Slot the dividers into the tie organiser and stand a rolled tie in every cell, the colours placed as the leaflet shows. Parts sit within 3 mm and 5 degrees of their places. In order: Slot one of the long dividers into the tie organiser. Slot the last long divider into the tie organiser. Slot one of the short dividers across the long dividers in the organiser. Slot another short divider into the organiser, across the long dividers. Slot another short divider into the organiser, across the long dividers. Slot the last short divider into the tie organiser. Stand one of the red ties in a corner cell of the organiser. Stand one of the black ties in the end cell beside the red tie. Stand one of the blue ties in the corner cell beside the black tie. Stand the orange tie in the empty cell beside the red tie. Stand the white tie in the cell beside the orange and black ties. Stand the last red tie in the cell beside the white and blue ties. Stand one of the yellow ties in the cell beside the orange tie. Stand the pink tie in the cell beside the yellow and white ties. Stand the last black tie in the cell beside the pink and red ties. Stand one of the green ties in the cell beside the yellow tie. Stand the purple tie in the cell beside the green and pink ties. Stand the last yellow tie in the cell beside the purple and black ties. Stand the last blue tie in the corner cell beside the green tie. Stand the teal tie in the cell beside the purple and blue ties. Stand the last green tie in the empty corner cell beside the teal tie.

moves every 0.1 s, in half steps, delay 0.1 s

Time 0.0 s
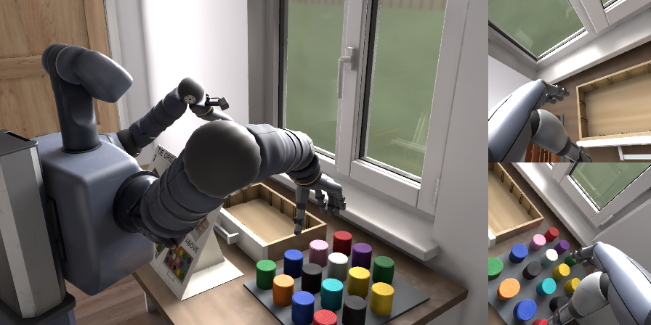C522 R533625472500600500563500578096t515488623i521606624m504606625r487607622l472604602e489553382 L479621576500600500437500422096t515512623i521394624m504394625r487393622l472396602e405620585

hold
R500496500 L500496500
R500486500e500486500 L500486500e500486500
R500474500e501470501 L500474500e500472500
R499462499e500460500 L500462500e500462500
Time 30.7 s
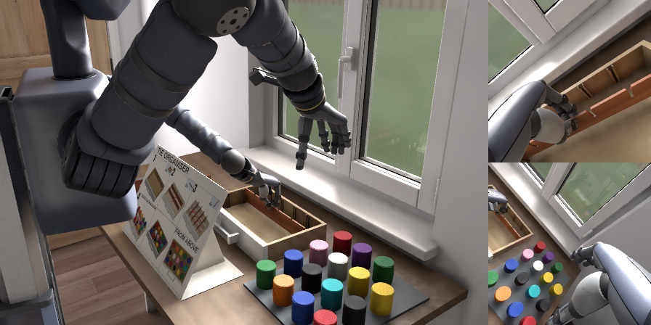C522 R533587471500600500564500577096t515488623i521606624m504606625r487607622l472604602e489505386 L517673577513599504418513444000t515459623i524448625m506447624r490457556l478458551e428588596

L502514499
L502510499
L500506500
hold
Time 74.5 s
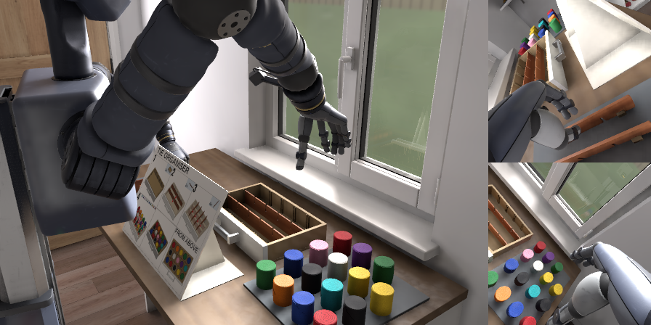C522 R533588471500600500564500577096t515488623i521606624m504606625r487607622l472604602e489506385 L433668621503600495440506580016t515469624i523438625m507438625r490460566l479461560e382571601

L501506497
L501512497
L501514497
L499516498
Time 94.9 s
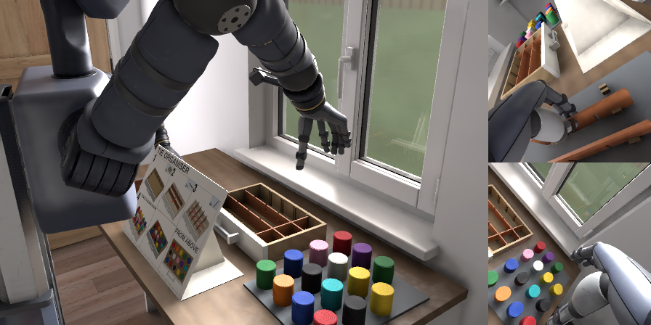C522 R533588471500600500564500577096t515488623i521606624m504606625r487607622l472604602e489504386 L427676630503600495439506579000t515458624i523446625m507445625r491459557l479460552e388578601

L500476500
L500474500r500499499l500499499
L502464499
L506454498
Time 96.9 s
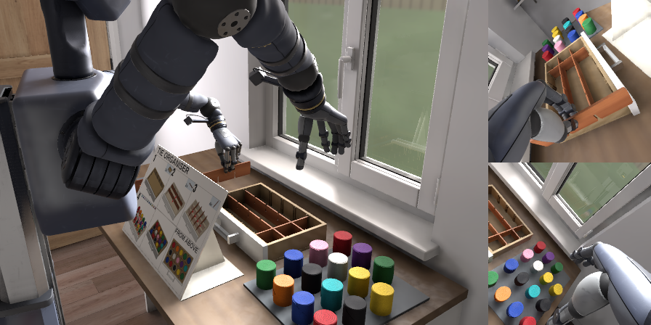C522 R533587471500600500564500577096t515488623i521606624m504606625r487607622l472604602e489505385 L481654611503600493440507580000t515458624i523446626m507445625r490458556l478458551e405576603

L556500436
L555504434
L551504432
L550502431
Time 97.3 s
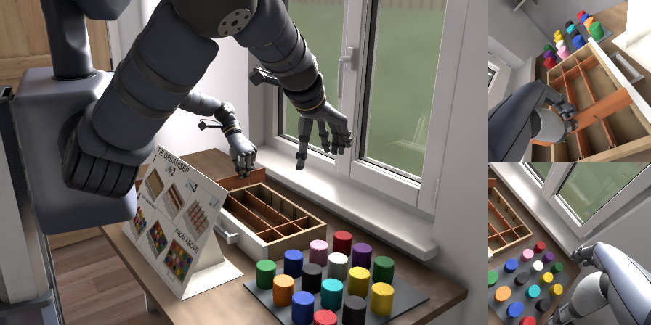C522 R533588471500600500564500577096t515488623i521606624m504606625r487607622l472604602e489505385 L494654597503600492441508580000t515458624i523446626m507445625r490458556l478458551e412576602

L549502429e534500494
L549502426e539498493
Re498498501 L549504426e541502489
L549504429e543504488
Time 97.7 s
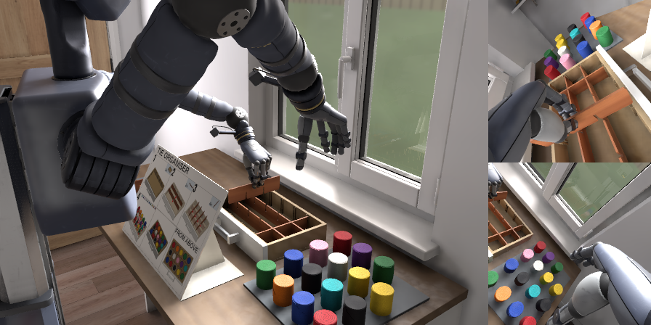C522 R533588471500600500564500577096t515488623i521606624m504606625r487607622l472604602e489505385 L505655581503600492441508580000t515458624i523446626m507445625r490458556l478458551e419577601

L540508437e540504488
L529514447t506463478m498521487r500499500
L520522462
L512528478
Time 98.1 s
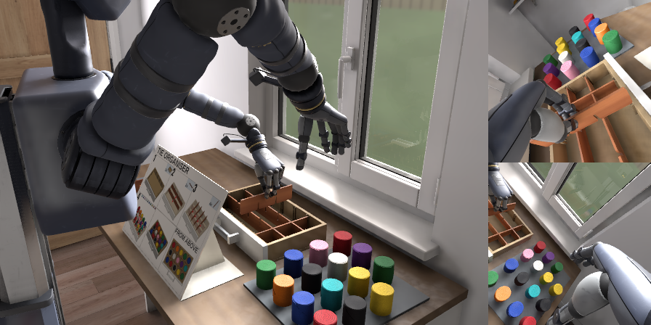C522 R533588471500600500564500577096t515488623i521606624m504606625r487607622l472604602e489505386 L513657568503600492441508580000t514458624i523446626m506445625r490458556l478458551e428578598

L505520489
hold
hold
hold
L500500500499502498500
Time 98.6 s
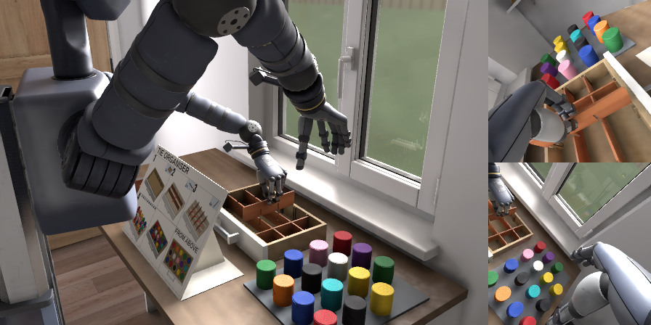C522 R533588471500600500564500577096t515488623i521606624m504606625r487607622l472604602e489505386 L514661566503600492441508580000t514458624i523446626m505446625r490457556l478458551e430581597

hold
L500502500496504498500
L500504500495506496500
L500504500497506495500
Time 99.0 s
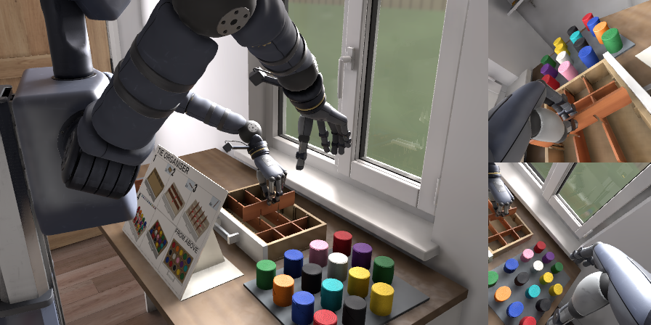C522 R533588471500600500564500577096t515488623i521606624m504606625r487607622l472604602e489505386 L514661566504599490442510581000t514458624i523446626m505446625r490457556l478458551e430582596

L501502502498504497500
L500500500
hold
hold
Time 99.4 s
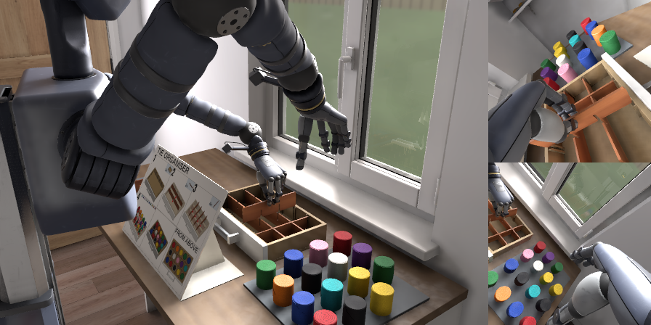C522 R533588471500600500564500577096t515488623i521606624m504606625r487607622l472604602e489505386 L514661566506599488445513583000t514458624i523446626m505446625r490457556l478458551e430583596

hold
L498502501
L498502501501502502500
L498502501
L500504500500500500500
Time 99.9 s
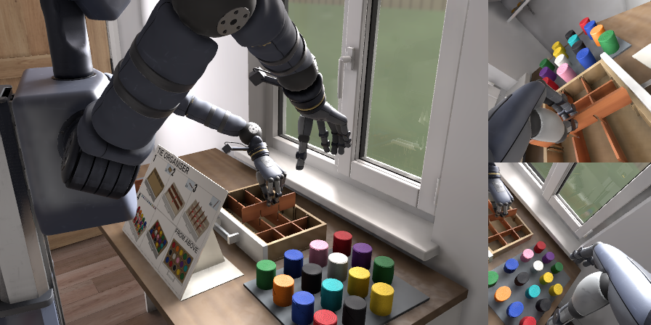C522 R533588471500600500564500577096t515488623i521606624m504606625r487607622l472604602e489505386 L514662566505599489446512583000t514458624i523446626m505446625r490457556l478458551e430583596

L500508500
L500510500
L500512500
L500514500
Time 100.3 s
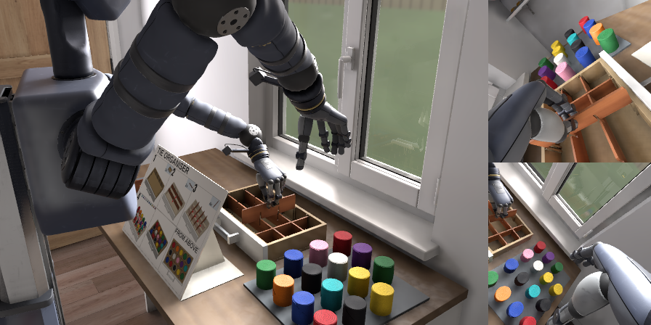C522 R533588471500600500564500577096t515488623i521606624m504606625r487607622l472604602e489505386 L514664566505599488445513583000t514458624i523446626m505446625r490457556l478458551e431584596

L499514498
L497514499
L498512501
L500512500
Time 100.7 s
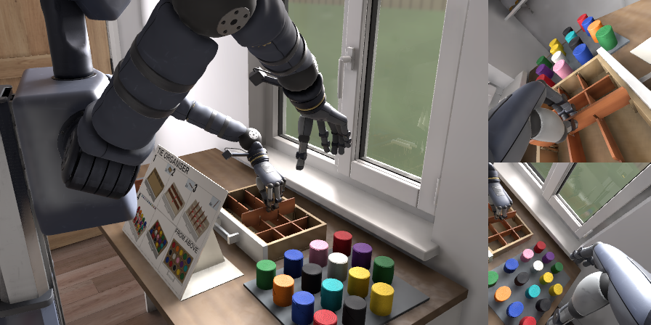C522 R533588471500600500564500577096t515488623i521606624m504606625r487607622l472604602e489505386 L514667566505599488445513583000t514458624i523446626m505446625r490457556l478458551e431586595

L500514500
L500514500t506464479i495522489
L500512500e507502496
L500510500e506500498
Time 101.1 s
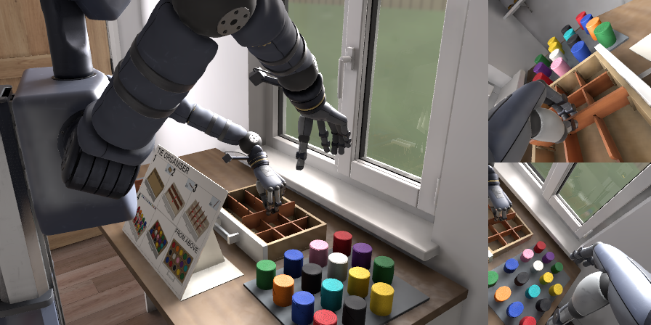C522 R533588471500600500564500577096t515488623i521606624m504606625r487607622l472604602e489505386 L514670566505599488445513583000t514458624i524446626m505446625r490457556l478458551e432588594

L500508500i494520489
hold
hold
hold
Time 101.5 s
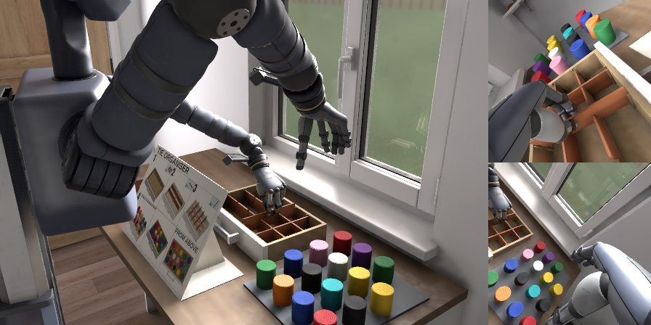C522 R533587471500600500564500577096t515488623i521606624m504606625r487607622l472604602e489505385 L514671566505599488445513583000t515459624i525447625m505446625r490457556l478458551e433588594

L500502500
L500506500
L498508501
L497508499
L499510498
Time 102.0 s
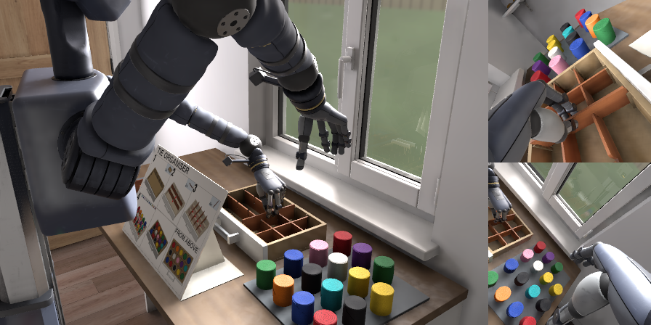C522 R533588471500600500564500577096t515488623i521606624m504606625r487607622l472604602e489505386 L514672566505599488445513583000t515458624i525447625m505446625r490457556l478458551e433589593

L500512500
L500512500
L498512501
L498510501
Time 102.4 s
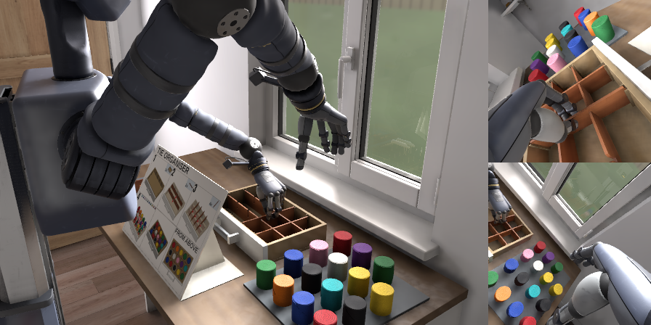C522 R533588471500600500564500577096t515488623i521606624m504606625r487607622l472604602e489505386 L514675566505599488445513583000t515459624i525447625m505446625r490457556l478458551e433591593

hold
L500502500
hold
hold
Lt502480491i496511495m500511494
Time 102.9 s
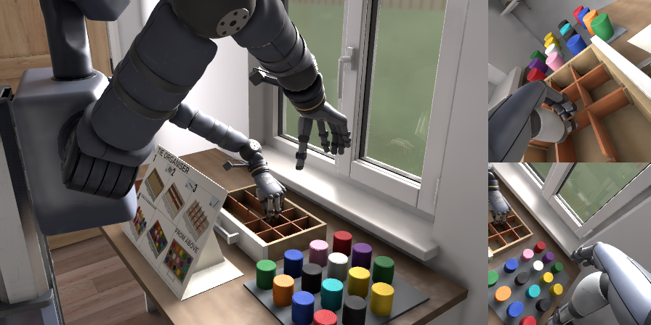C522 R532588471500600500564500577096t515488623i521606624m504606625r487607622l472604602e489505386 L514676566505599488445513583000t515459624i525447625m506446625r490457556l478458551e434592592

Lt500501500i500501500m500501500
Lt500501500i500499500m500499500
Lt500502500i501497500m499497500
Lt500503500i500496500m499496500
Lt500507500i500493500m500493500r500501502l500501501
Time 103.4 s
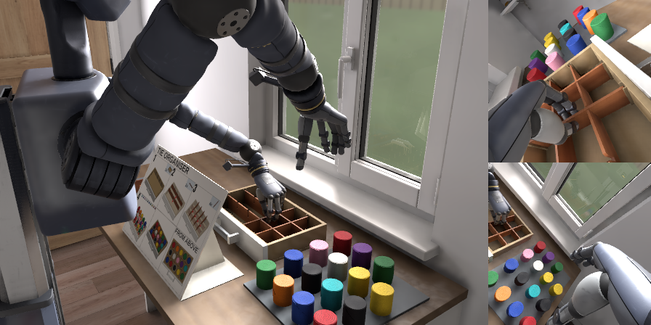C522 R533588471500600500564500577096t515488623i521606624m504606625r487607622l472604602e489505386 L514676566505599489445513583003t515461624i525444625m506443625r490457556l478458551e434592592

Li499494500m500495500r500502504l501503503
Li499497500m501497500r500501503l501502505
Lm501500500r500501506
Lr500501505l500500502
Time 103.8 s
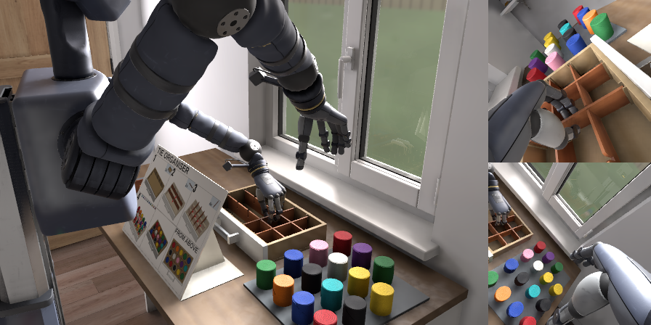C522 R533588471500600500564500577096t515488623i521606624m504606625r487607622l472604602e489505386 L514676566505599488445513583015t514468624i524438626m506437625r490459560l479461555e434592592

Lr500501505l500500502
Lr500500502
Lr500500502l500500502
Ll500500502
hold
Ll500500501
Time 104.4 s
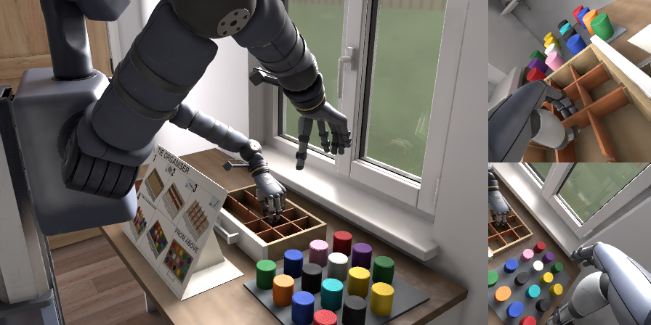C522 R533588471500600500564500577096t515488623i521606624m504606625r487607622l472604602e489505386 L514676566505599488445513583015t515468624i524438626m506438625r490460566l479461559e434592592

hold
L498488501
L496466505
L492452513
L485448520e479464519
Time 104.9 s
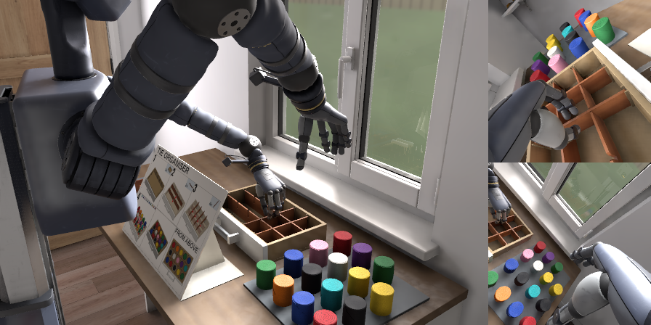C522 R533588471500600500564500577096t515488623i521606624m504606625r487607622l472604602e489505386 L514671567505599489445513583015t515468624i524438626m506438625r490460566l478461559e432590593

L477452534503498501500
L468460553504498502500
L460468563502498503500
L455474566504498502500
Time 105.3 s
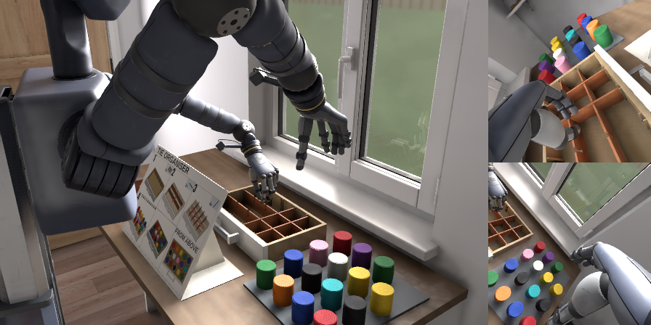C522 R533588471500600500564500577096t515488623i521606624m504606625r487607622l472604602e489505386 L508662576505599491444510582015t515468624i524438626m506438625r490460566l478461559e426583598

L448482566504498502500e454480514
L442486565e453480512
L439488567501498502500e452484511
L436492567504498502500
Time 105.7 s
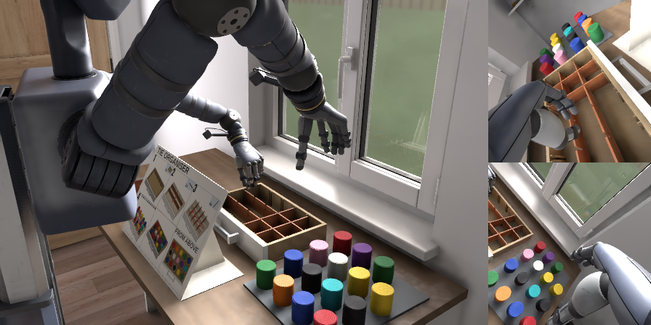C522 R533588471500600500564500577096t515488623i521606624m504606625r487607622l472604602e489505386 L496658591504600493443508582015t515468624i524438626m506438625r490460566l478461559e415578601

L434496563504498502500
L432500560
L432502560501498502500
L434502563504498502500
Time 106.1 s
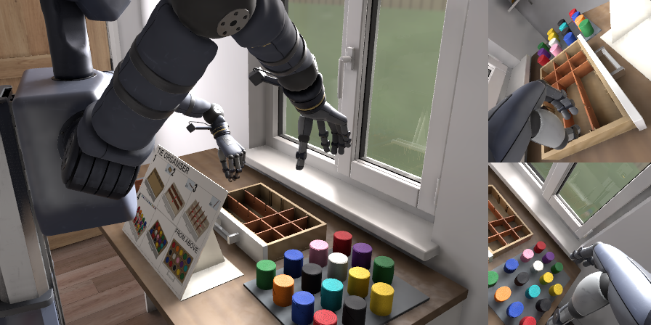C522 R533587471500600500564500577096t515488623i521606624m504606625r487607622l472604602e489505385 L481657605503600495442506581015t515468624i524438626m506438625r490460566l478461559e404577603

L435500565
L436498562504500502500e476490500
L432502557502498503500e478488500
L432504553501498502500
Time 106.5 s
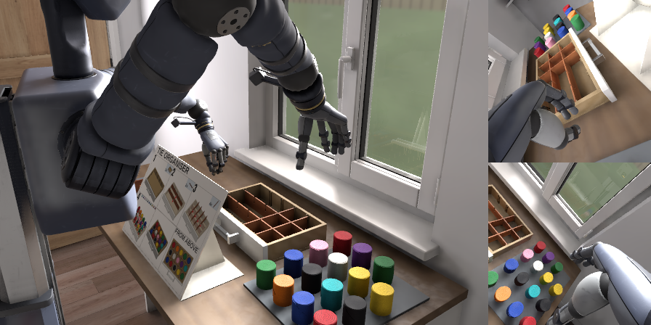C522 R533587471500600500564500577096t515488623i521606624m504606625r487607622l472604602e489505386 L466657619502600497441503581015t515468624i524438626m506438625r490460566l478461559e397575603

L430506550
L424506544501500502500
L419506540
L415506538
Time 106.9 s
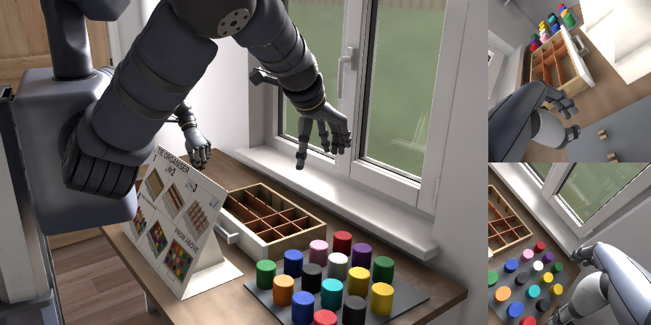C522 R533588471500600500564500577096t515488623i521606624m504606625r487607622l472604602e489505385 L450658630501600498440502580015t515468624i524438626m506438625r490460566l478461559e392574602

L415508535
L419512533
L429518526
L438524520
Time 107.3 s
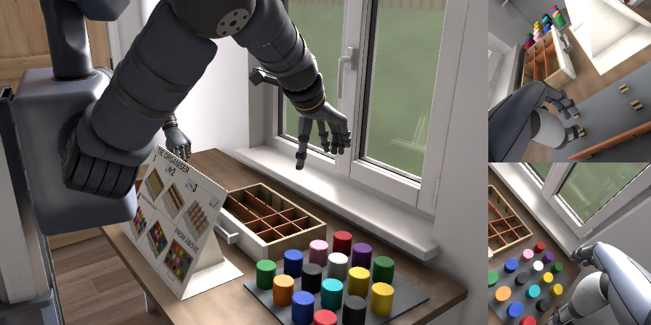C522 R533587471500600500564500577096t515488623i521606624m504606625r487607622l472604602e489505385 L431660637501600498440502580015t515468624i524438626m506438625r490460566l478461559e387574602

L451532513
L464538507
L477530501
L488514501
